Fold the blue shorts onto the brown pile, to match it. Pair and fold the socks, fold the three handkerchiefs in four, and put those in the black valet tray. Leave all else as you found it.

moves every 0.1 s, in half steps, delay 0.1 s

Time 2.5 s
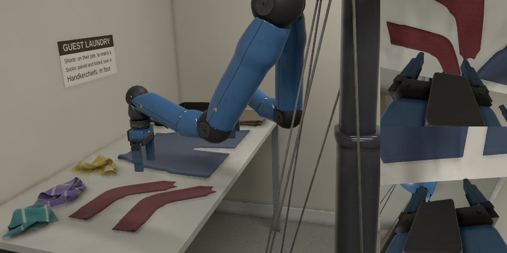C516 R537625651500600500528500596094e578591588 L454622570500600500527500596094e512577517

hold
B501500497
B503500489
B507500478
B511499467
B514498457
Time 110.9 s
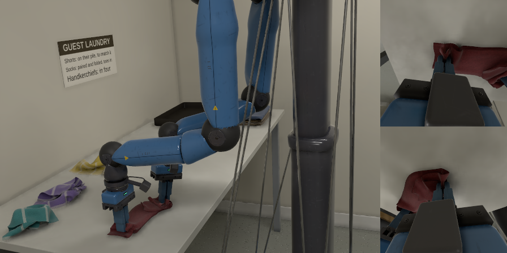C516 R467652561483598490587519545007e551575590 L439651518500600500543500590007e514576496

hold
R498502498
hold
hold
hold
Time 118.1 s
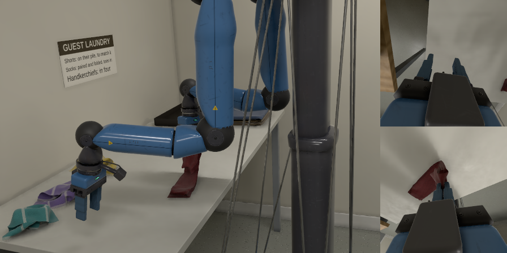C516 R493627620497600495571506570006e567575590 L420630505481598508539500592050e511576497

R486488482505486497500
R479490470504486499500
R475490458504486499500
R474492452504488497500
R475496456502490498500
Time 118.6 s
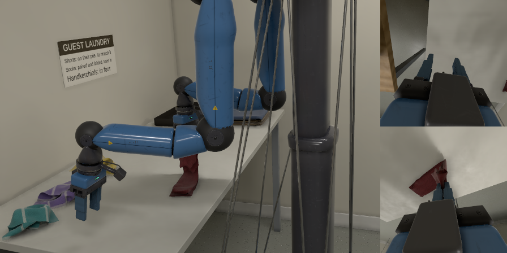C516 R488623614499600500561501579006e565575592 L420630505481598508539500592050e511576497

R481498467500492500500
R490498482
hold
hold
hold
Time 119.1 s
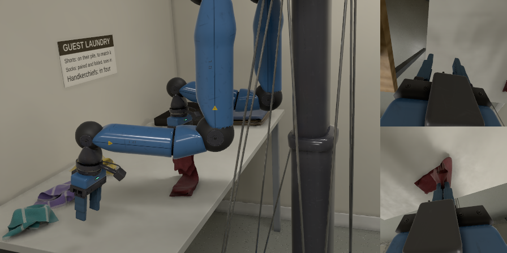C516 R484623607500600501557499582006e562576593 L420630505481598508539500592050e511576497

hold
hold
hold
hold
hold
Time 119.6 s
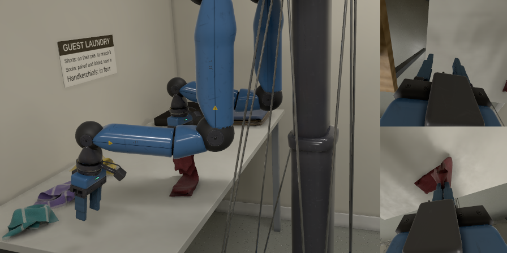C516 R484623607500600500557500582006e562576593 L420630505481598508539500592050e511576497

hold
hold
hold
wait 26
R500500498505496497500
R501500494511492496500
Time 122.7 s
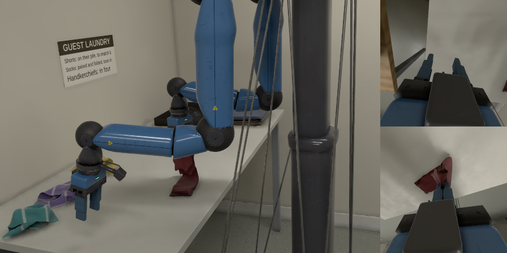C516 R484623607500600501557499582006e562576593 L420630505481598508539500592050e511576497

R502502489517488492500
R501504487522486489500
R501508484526482488500
R502512479526480486500
R501514477526480486500
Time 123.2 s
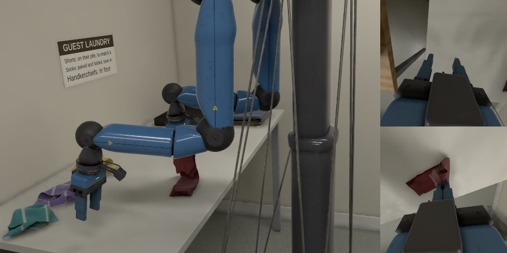C516 R485624603507597521544478587006e560576593 L420630505481598508539500592050e511576497

R501518473526480486500
R500524469525480485500
R499530467523480483500
R499534465518482486500
R499534465514484489500
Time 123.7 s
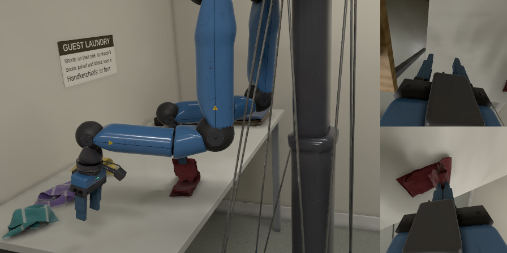C516 R485631595514588546522452585006e553575591 L420630505481598508539500592050e511576497

R497532466510486490500
R495532466506488491500
R495532468505490493500
R495532468505490493500
R494532471503492495500
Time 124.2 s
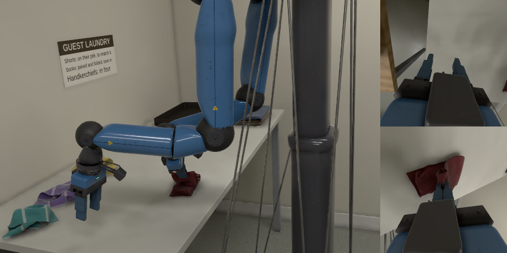C516 R484640587516582555508443582006e546574587 L420630505481598508539500592050e511576497

R495530475502494498500
R496524482502496498500
R498516488
R499508494
R502502498
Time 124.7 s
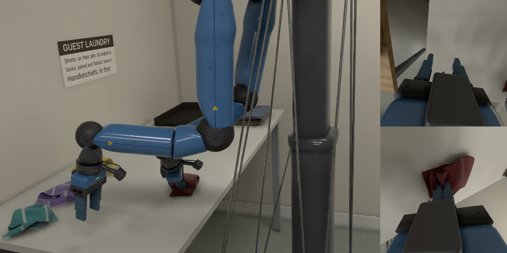C516 R482647581515580558502441581006e540573582 L420630505481598508539500592050e511576497

R502500500500498500500
hold
hold
hold
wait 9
R501492504
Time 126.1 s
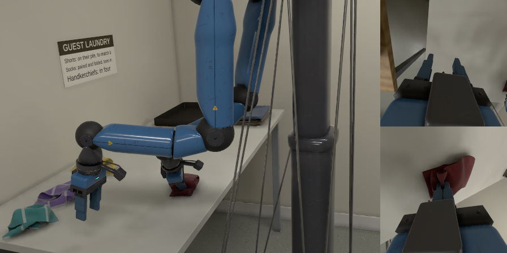C516 R483647581515580558502441581006e540573582 L420630505481598508539500592050e511576497

R500484508500502500500
R501476514500504500500
R504470520500504500500
R505468525500504500500
R506470529502506502500
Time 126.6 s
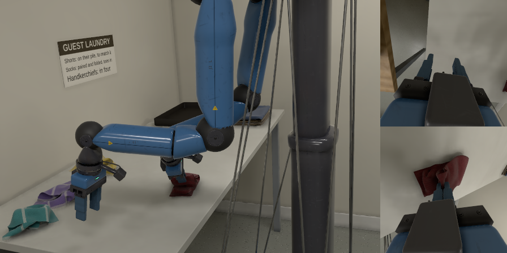C516 R483641584516580558504441581006e542573584 L420630505481598508539500592050e511576497

R504472530502506502500
R506476529502504500500
R505484524500504500500
R504490518
R502494510
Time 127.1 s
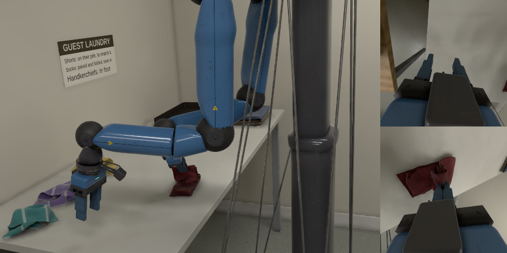C516 R484635592518580557508441580006e546574588 L420630505481598508539500592050e511576497

hold
hold
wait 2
R498500492
R497502484
R495506476502498500500
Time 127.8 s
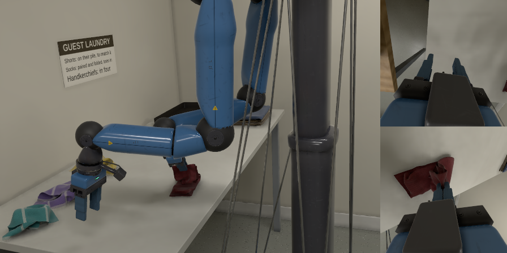C516 R484635592518580557508441580006e547574588 L420630505481598508539500592050e511576497

R494512471
R494518469500496500500
R494522471
R496528472498496500500
R495530475
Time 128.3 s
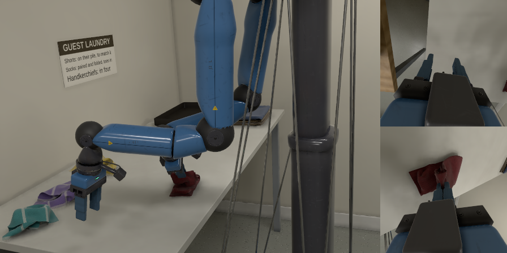C516 R483639584517579559506440580006e542573584 L420630505481598508539500592050e511576497

R496530478500498498500
R496528480
R497522484
R498516490498498500500
hold
